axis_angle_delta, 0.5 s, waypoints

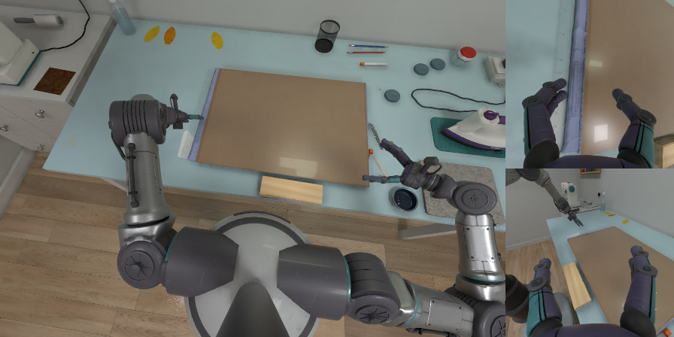R 278 -239 293, 43 87 -23, 90 -44 5, 83, tips 0 -50 96, 8 49 97, -8 49 97. L 458 272 93, 52 -31 -80, -3 -94 34, 50, tips 0 31 96, 8 -30 97, -8 -30 97. Camera 37 7 758, 37 5 -93, 14 -99 0

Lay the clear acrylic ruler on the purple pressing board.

right position: 0.0 0.0 0.0
left position: 0.4 0.0 -0.5; rotation: -0.65 -0.51 -0.56 0.1; gripper: 5.0; thumb: 0.0 0.0 0.0; index: 0.0 -0.1 0.0; middle: 0.0 -0.1 0.0
